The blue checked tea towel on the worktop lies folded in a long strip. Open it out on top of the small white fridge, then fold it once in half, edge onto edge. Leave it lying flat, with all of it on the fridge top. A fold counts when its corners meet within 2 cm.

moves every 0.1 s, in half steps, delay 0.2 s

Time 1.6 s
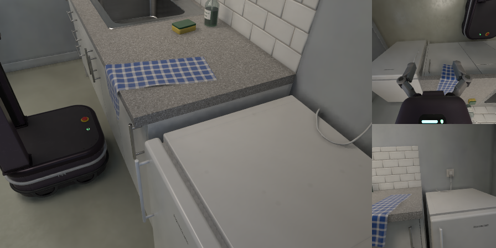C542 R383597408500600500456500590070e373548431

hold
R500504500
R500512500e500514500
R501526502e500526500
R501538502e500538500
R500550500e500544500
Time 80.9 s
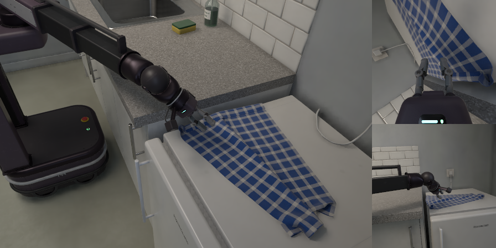C542 R520637402575564482437577510024e463606427

R602490451415472532500
R605494454420474541500
R607498453425478547500
R597498461435482547500
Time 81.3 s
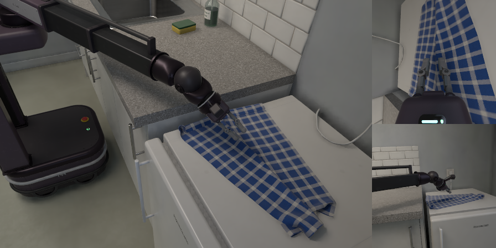C542 R541634392570559460429552452012e484605426

R577496470451486538500
R549496480469492526500
R521498491487496513500
hold
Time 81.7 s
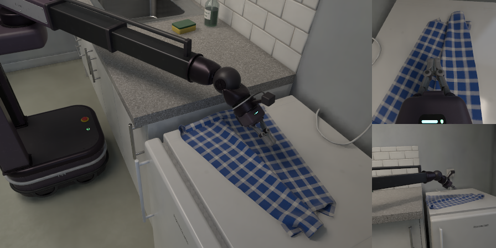C542 R560634384559558444428505430000e508605425

hold
hold
R503504500
R502516499e503516500
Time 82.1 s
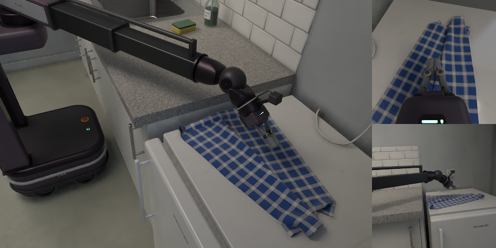C542 R561634383557558443429500430000e512605425

R500532500e501532502
R500548500e502542499
R500556500e504546499
R500554500e504546499
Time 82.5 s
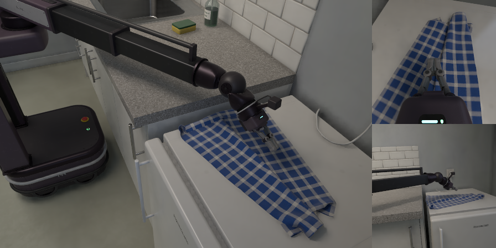C542 R561639383557559443429500430000e512609425

R500552500e503546500
R500546500e501544502
R500538500e498544504
R500522500e498526504
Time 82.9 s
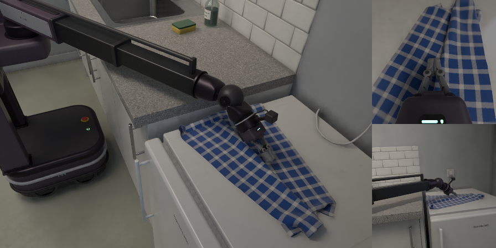C542 R561649383557560443429500430000e512619424

hold
hold
hold
hold
